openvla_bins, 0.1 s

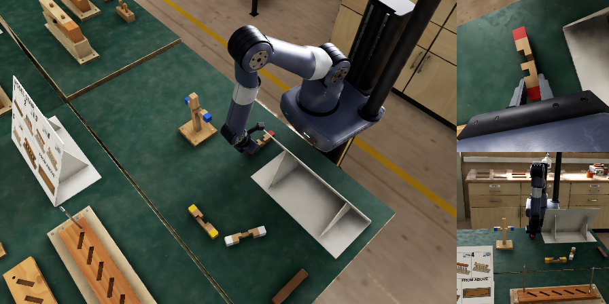R 101 -20 1343, 38 22 90, 65 63 -43, 25. Base. Camera 1902, 0 -56 -83

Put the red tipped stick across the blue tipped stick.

127 127 127 128 129 129 3 128 128 128
